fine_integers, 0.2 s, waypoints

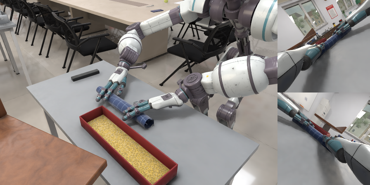R 821 -170 744, 36 15 -92, 86 34 39, 36, tips 73 128 91, 37 178 118, 6 190 126. L 813 70 745, 36 -15 -92, -86 34 -39, 36, tips 72 -128 92, 37 -179 117, 6 -189 126. Base. Camera 1303 581 1363, -54 -64 -55, -76 65 -2
82121,-17012,74366,16193,23889,4889,3566,7268,12775,9127,3739,17806,11822,598,18958,12586,81300,7017,74511,-16152,23892,-4850,3583,7224,-12780,9179,3716,-17883,11746,591,-18925,12577,0,0,0

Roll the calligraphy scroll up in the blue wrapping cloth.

82089,-17071,73958,16218,23949,4707,3354,7266,12783,9119,3762,17365,12346,601,18893,12634,81227,6980,74189,-16123,23970,-4680,3390,7233,-12775,9180,3816,-17438,12290,592,-18942,12557,7,13,1
